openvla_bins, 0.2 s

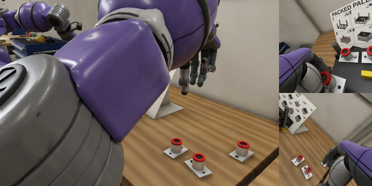R 109 -20 457, -1 94 35, 56 -29 77, 50, tips 15 14 124, 24 80 126, 7 79 125, -10 40 66. L -279 -148 987, -1 93 37, -16 36 -92, 27, tips 15 -26 124, 23 -67 126, 6 -68 125, -10 -43 55. Base. Camera 451, 0 -93 -36

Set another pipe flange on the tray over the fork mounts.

128 128 128 128 128 128 133 128 128 128 128 128 128 128 128 128 128 128 128 129 145 129 128 114 122 32 128 128 128 128 128 128 128 128 128 128 128 128 128 128 128
